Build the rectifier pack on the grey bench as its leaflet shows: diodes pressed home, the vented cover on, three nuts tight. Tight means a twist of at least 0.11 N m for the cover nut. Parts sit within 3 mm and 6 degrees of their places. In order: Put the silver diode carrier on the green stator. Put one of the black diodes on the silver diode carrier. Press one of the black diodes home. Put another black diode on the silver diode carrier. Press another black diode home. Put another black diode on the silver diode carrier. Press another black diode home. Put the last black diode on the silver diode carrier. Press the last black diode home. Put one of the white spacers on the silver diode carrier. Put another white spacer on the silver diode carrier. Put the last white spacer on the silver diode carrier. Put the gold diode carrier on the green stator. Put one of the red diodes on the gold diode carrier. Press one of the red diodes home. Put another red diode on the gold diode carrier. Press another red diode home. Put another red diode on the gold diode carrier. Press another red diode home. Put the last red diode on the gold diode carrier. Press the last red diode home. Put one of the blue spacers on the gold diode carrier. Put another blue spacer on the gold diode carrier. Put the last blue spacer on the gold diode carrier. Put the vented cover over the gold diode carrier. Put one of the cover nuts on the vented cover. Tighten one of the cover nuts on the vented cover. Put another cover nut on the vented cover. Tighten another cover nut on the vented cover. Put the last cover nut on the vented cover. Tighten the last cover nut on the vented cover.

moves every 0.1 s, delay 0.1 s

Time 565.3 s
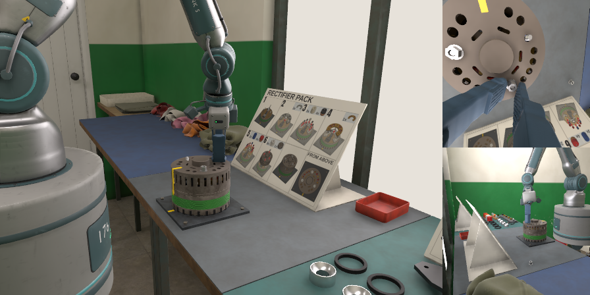C516 R499569470500597525499475597016e458425429

R497498500500481500500
R497498499500481501500
R497498499501482501500
R497499500501482500500
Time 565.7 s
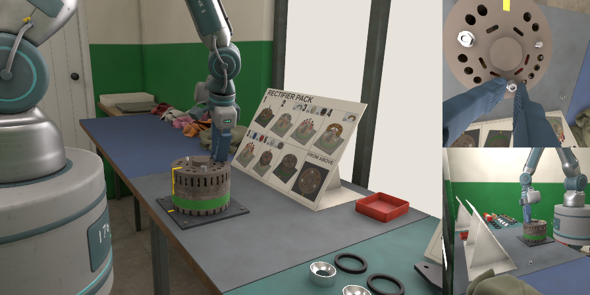C516 R498569471493597524472475593016e460426429

R497499500500482500500
R497499499500481500500
R497499499500481500500
R497498499500482500500
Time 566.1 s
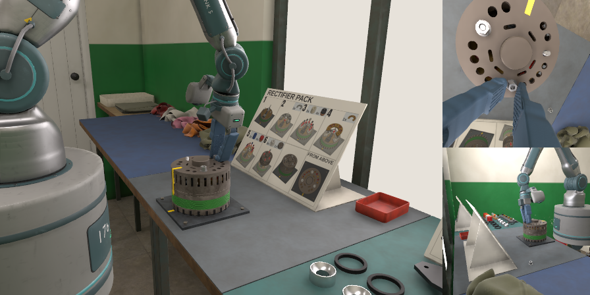C516 R497569471486597522448474581016e461427430

R497499499500482500500
R497499498500482500500
R497499498500482500500
R497498498500482500500
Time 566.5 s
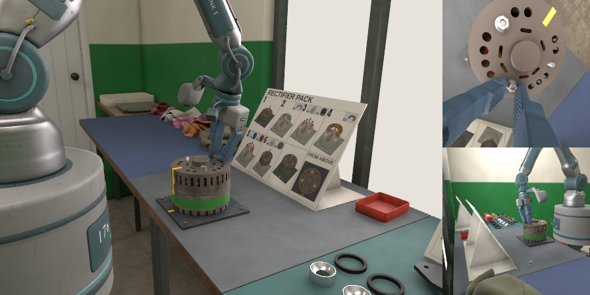C516 R496569471481597517428474564016e462428432

R497499498500481500500
R497499498500481500500
R497499498500482500500
R497499498500482500500
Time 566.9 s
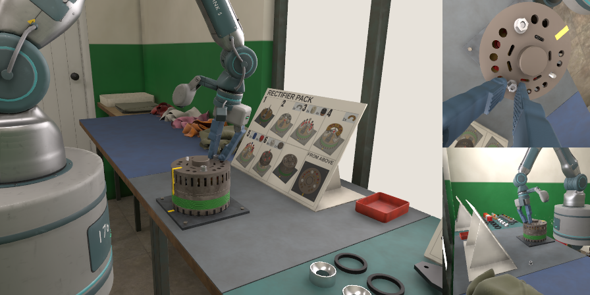C516 R496569471477597511413474542016e463430433

R498499498500482500500
R497499498500482500500
R497499497500482500500
R498498497500481500500
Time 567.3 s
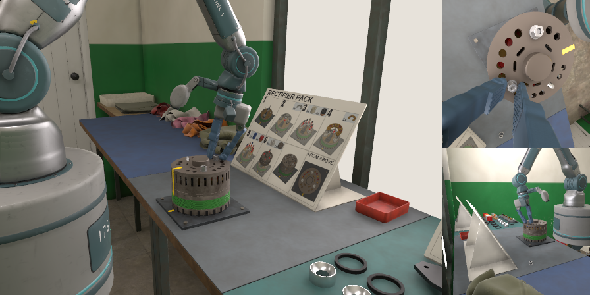C516 R495569470474597505405474517016e463431435

R498498497500481500500
R498499498500482500500
R498499497499482500500
R498499497499482500500
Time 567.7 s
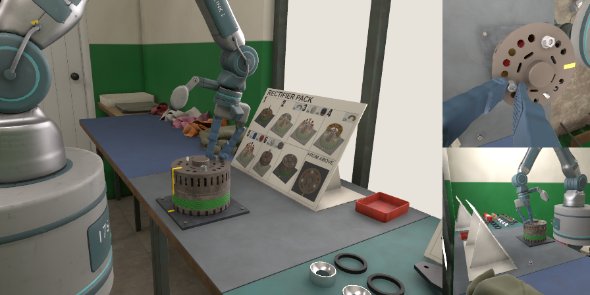C516 R494569469474597498404474490016e463431437

R498499497500482499500
R498499497500482499500
R499499497500485500500
R499499497500489500500
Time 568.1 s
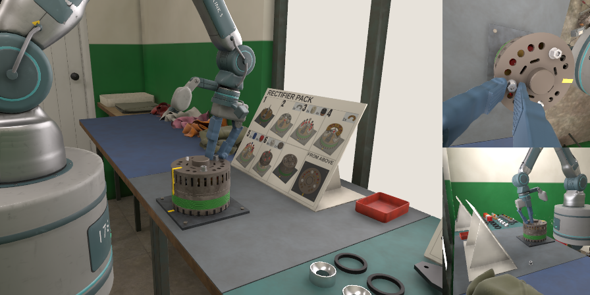C516 R494569469476597490410474464016e462432439

R499499498500494500500
hold
hold
hold
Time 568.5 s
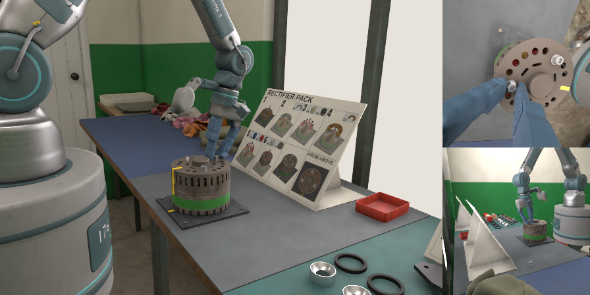C516 R494569468477597488415474455016e462432440

R500499499
R501499500500500500493
hold
hold
hold
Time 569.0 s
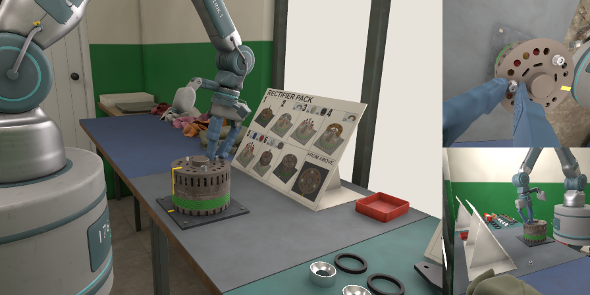C516 R494569469477596488415474455012e462432440

R499498499501500499497
R499498499501500500497
R499498499500500500497
R499498499500500500497
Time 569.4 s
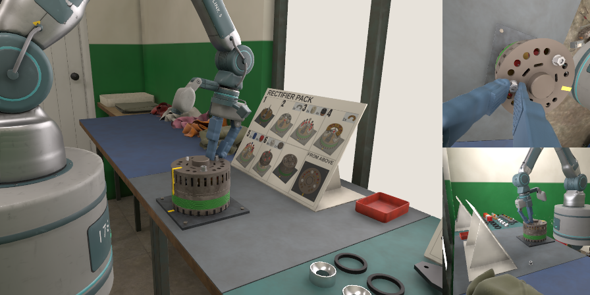C516 R494569469477597488415474455012e462432440

R499498499500501500497
R499498500500504500497
R499498500500509500497
R499498500500514499497
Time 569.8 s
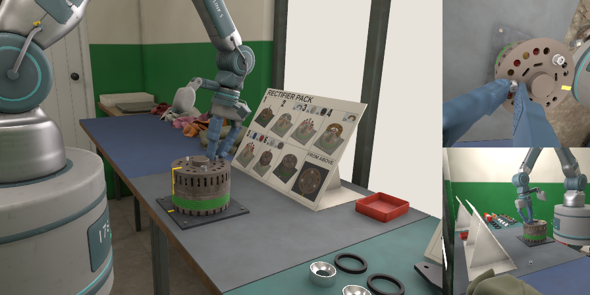C516 R494569469477597488414474457012e462432440

R500498501500517499497
R500498501500518500500
R500498501500518500500
R500499500500519500497
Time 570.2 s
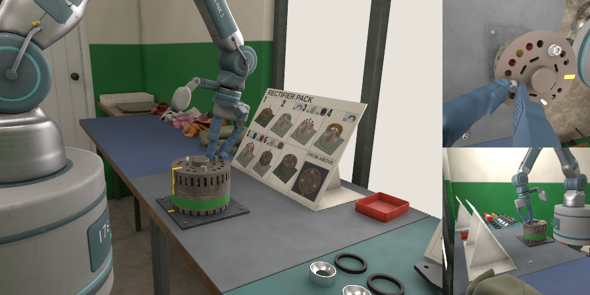C516 R494569469475597494406474478012e463432439

R500499500500519500497
R500499500500518500497
R500499500500518500500
R500499500500519500500
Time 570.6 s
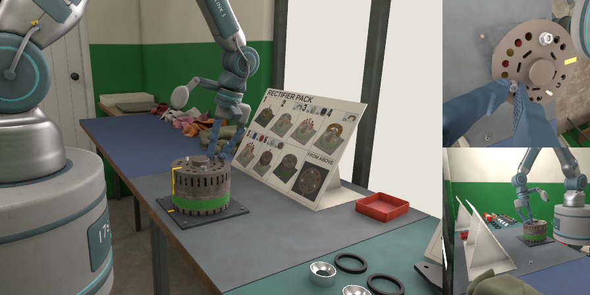C516 R495569470474597501404474505012e464431437

R500499500500519499500
R500499500500518499500
R501499500500518500500
R501499500500518500500
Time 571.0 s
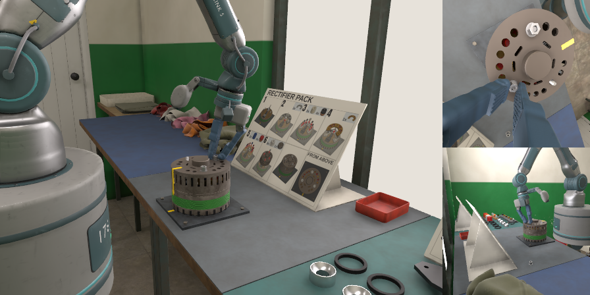C516 R496569470476597508408475531012e463430434

R501499500500519500500
R501499500500519500500
R501499499500518500500
R501499499500518500500
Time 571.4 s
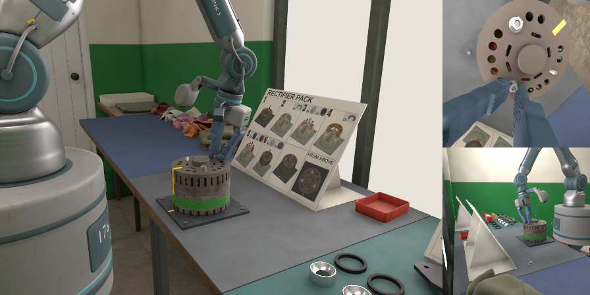C516 R496569471479597515421474555012e463429433

R501499499500518500500
R501499499500518500500
R501499499500518499500
R501499499500519499500
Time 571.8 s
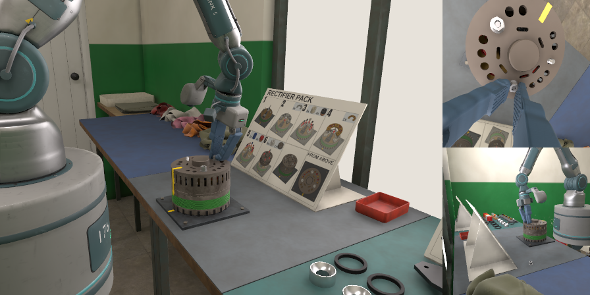C516 R497569471483597520439474575011e462428431

R501500499500519500500
R501499498500518500500
R501499498500518500500
R501499498500518500500
